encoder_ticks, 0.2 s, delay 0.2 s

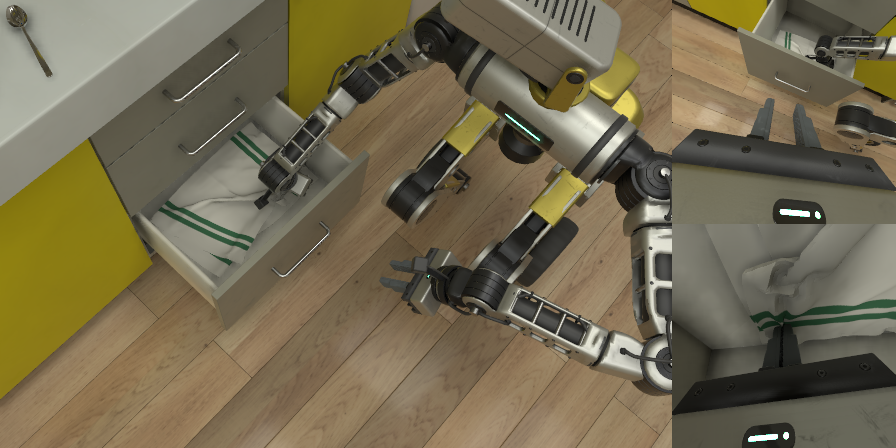R joints 3 29 -14 62 26 -91 -13, 233 -407 169, -47 -10 -88, 21 -98 0, 2. L joints 82 42 -92 118 84 -41 -3, 398 -12 560, 14 -70 -70, -98 -20 0, 28. Torso joints 7. Camera 829 137 1765, -33 -22 -92, -68 73 6
2085,2377,1893,2754,2339,1017,1898,2,2986,2529,998,3392,3003,1584,2010,28,7

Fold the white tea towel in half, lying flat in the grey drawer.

2085,2392,1896,2796,2348,958,1905,2,2986,2529,998,3392,3004,1584,2010,28,7
